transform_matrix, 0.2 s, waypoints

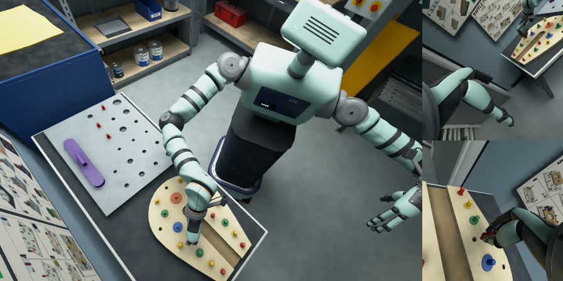R 661 -129 90, -1 0 -100, 99 15 -1, 2, tips 13 31 104, 18 49 105, 3 42 104. L 459 307 322, 0 0 -100, -91 42 0, 81, tips 13 10 103, 18 -89 104, 3 -90 105. Base. Camera 743 -134 794, -54 -8 -84, -34 93 13
right matrix: -0.148 0.989 -0.008 0.661 0.989 0.148 -0.004 -0.129 -0.003 -0.008 -1.000 0.090; gripper: 0.002; thumb: 0.013 0.031 0.104; index: 0.018 0.049 0.105; middle: 0.003 0.042 0.104
left matrix: -0.422 -0.907 -0.002 0.459 -0.907 0.422 -0.001 0.307 0.002 0.002 -1.000 0.322; gripper: 0.081; thumb: 0.013 0.010 0.103; index: 0.018 -0.089 0.104; middle: 0.003 -0.090 0.105
base: 0.000 0.000 0.000

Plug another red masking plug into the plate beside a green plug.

right matrix: -0.148 0.989 -0.001 0.663 0.989 0.148 -0.002 -0.126 -0.002 -0.002 -1.000 0.072; gripper: 0.000; thumb: 0.013 0.037 0.102; index: 0.017 0.043 0.103; middle: 0.004 0.042 0.104
left matrix: -0.422 -0.907 -0.002 0.459 -0.907 0.422 0.000 0.307 0.001 0.002 -1.000 0.322
